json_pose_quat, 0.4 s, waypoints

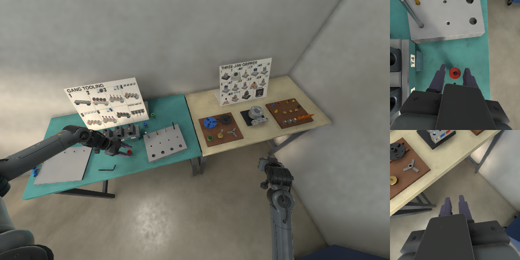R 531 -294 984, 61 -11 -79, -4 -99 11, 20. L 404 492 912, 16 -47 -87, -95 -32 0, 44. Base. Head 15 60. Camera 225 17 1674, 49 13 -86, 26 -97 0
{"right": {"position": [0.531, -0.294, 0.984], "rotation": [0.058, 0.945, -0.001, 0.320], "gripper": 0.020}, "left": {"position": [0.404, 0.492, 0.912], "rotation": [0.150, 0.785, -0.563, 0.210], "gripper": 0.044}, "base": [0.000, 0.000, 0.000], "head": [0.260, 1.039]}

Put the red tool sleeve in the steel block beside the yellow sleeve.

{"left": {"position": [0.404, 0.493, 0.912], "rotation": [0.151, 0.783, -0.566, 0.209], "gripper": 0.000}}
